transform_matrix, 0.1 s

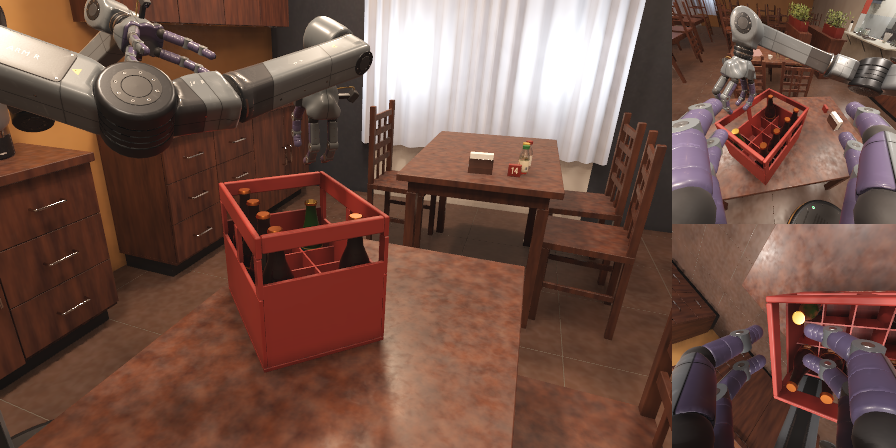R 749 -42 1135, -1 41 -91, 2 -91 -41, 51, tips 22 -35 176, 22 35 176, -22 35 176, -22 -35 176. L 470 54 1333, 50 -78 -37, -82 -57 8, 151, tips 22 88 176, 22 -88 176, -22 -88 176, -22 88 176. Camera 392 -1065 1388, 35 85 -38, 92 -38 0
right matrix: 1.000 0.022 -0.005 0.749 0.022 -0.914 0.405 -0.042 0.004 -0.405 -0.914 1.135; gripper: 0.051; thumb: 0.022 -0.035 0.176; index: 0.022 0.035 0.176; middle: -0.022 0.035 0.176; ring: -0.022 -0.035 0.176
left matrix: 0.275 -0.820 0.502 0.470 -0.264 -0.567 -0.781 0.054 0.924 0.083 -0.372 1.333; gripper: 0.151; thumb: 0.022 0.088 0.176; index: 0.022 -0.088 0.176; middle: -0.022 -0.088 0.176; ring: -0.022 0.088 0.176

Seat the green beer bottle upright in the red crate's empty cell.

right matrix: 1.000 0.021 -0.010 0.749 0.023 -0.914 0.406 -0.043 0.000 -0.406 -0.914 1.160; thumb: 0.022 -0.036 0.176; middle: -0.022 0.034 0.176
left matrix: 0.275 -0.820 0.502 0.470 -0.264 -0.567 -0.780 0.053 0.924 0.082 -0.372 1.333
